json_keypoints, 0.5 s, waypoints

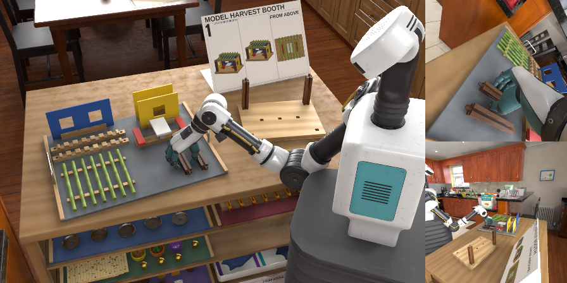R 559 -182 26, 7 -8 -99, 74 67 0, 36, tips 15 21 124, 21 72 126, 4 72 125, -12 73 122, -28 75 109. Base. Camera 58 870 1076, 27 -72 -64, -94 -34 -2
{"arm": {"points": [550.2, -171.7, 145.0, 537.8, -200.4, 25.8, 579.4, -162.9, 25.6], "thumb": [15.0, 21.3, 124.3], "index": [20.9, 72.1, 125.9], "middle": [3.7, 72.4, 125.4], "ring": [-12.5, 73.2, 121.7], "little": [-27.9, 75.4, 109.0]}, "base": [0.0, 0.0, 0.000]}

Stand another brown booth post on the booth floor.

{"arm": {"points": [550.0, -171.6, 145.2, 542.2, -196.4, 26.0, 575.0, -166.8, 25.9], "thumb": [15.0, 26.3, 124.3], "index": [20.9, 63.7, 124.9], "middle": [3.7, 66.4, 125.4], "ring": [-12.5, 67.1, 121.8], "little": [-28.0, 68.0, 109.0]}}
